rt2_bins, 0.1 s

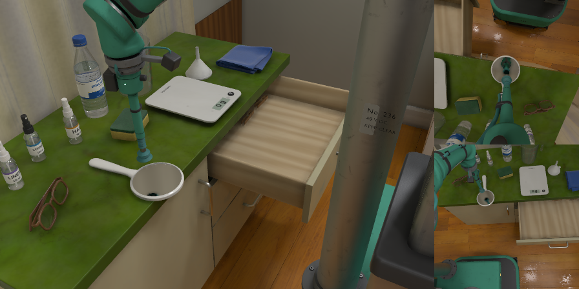R 82 601 206, 0 -1 -100, -95 -32 1, 40. Camera -424 122 757, 68 41 -61, 49 -87 -4

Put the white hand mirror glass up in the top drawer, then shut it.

0 128 128 122 128 128 125 0
